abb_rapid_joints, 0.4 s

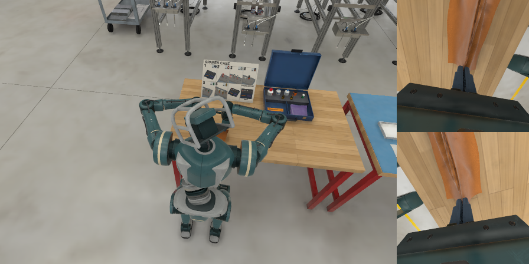R joints 90 34 -92 112 89 -88 -9, 401 -96 87, 0 0 -100, 100 -5 0, 3. L joints 90 33 -92 110 90 -88 -17, 411 96 89, 0 0 -100, -100 5 0, 3. Torso joints 328. Base. Camera -573 -59 1272, 61 9 -79, 14 -99 0
T_ROB_R: MoveAbsJ [90.1,34.0,-91.8,111.8,89.5,-88.2,-9.0], vmax, fine, tool0;
T_ROB_R: g_MoveTo 2.6;
T_ROB_L: MoveAbsJ [90.4,33.4,-91.5,109.6,89.9,-88.5,-17.0], vmax, fine, tool0;
T_ROB_L: g_MoveTo 2.8;
Set_torso [328.3];
Set_base [0.0,0.0,0.0];

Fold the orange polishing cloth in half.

T_ROB_R: MoveAbsJ [93.0,34.3,-89.0,113.6,93.3,-91.3,-9.4], vmax, fine, tool0;
T_ROB_R: g_MoveTo 3.3;
T_ROB_L: MoveAbsJ [93.3,34.0,-88.9,112.7,93.8,-91.9,-12.5], vmax, fine, tool0;
T_ROB_L: g_MoveTo 3.3;
Set_base [0.0,-0.1,0.0];
